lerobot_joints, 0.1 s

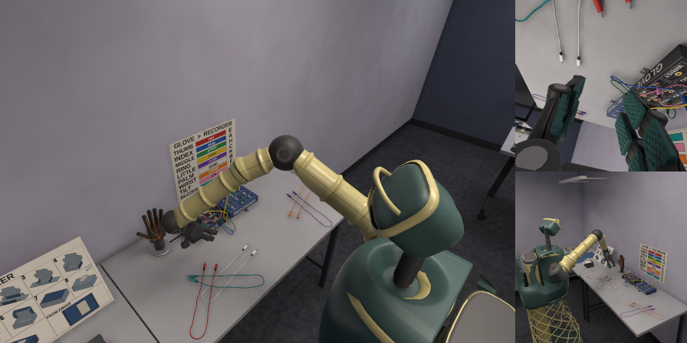R joints 123 -13 38 80 -59 -85 -31, 766 76 197, 7 -65 -75, 99 12 0, 50. Torso joints 655. Base. Camera -9 565 1152, 58 -58 -58, -70 -72 3
{"j1.pos": 122.8, "j2.pos": -13.0, "j3.pos": 38.4, "j4.pos": 79.9, "j5.pos": -59.4, "j6.pos": -84.7, "j7.pos": -31.5, "grip.pos": 45, "t1.pos": 654.8, "forward.pos": 0.0, "left.pos": 0.0, "turn_left.pos": 0.0}

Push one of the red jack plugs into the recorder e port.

{"j1.pos": 123.0, "j2.pos": -14.4, "j3.pos": 40.6, "j4.pos": 84.0, "j5.pos": -65.9, "j6.pos": -87.5, "j7.pos": -30.3, "grip.pos": 45, "t1.pos": 656.0, "forward.pos": 0.0, "left.pos": 0.0, "turn_left.pos": 0.0}
